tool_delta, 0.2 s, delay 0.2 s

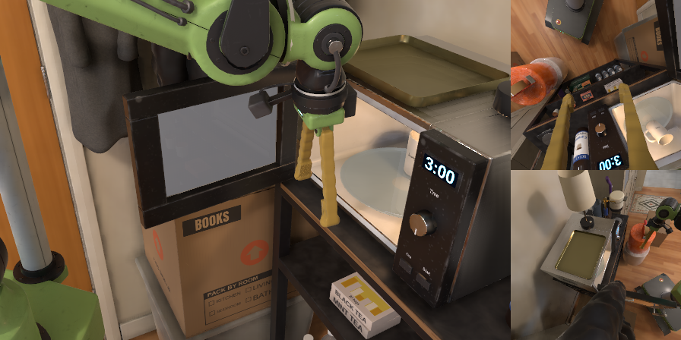R 91 408 596, 6 99 14, -28 -12 95, 90. Camera 612, 0 53 85, 100 -1 0

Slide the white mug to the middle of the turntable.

R456559585486495439500
